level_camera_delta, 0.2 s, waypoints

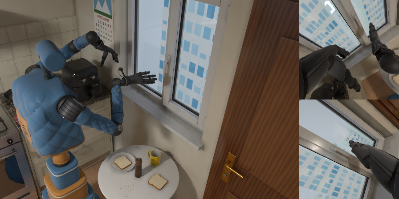R -9 817 1585, 36 -7 93, 93 12 -35, 28, tips 58 103 74, 33 143 97, 6 153 102, -22 144 97. L -235 742 1554, 0 100 0, -75 0 -66, 96, tips 17 13 122, 29 -106 123, 6 -107 125, -18 -107 121. Camera 2221, 3 55 83, 100 -5 0

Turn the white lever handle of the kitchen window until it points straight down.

done
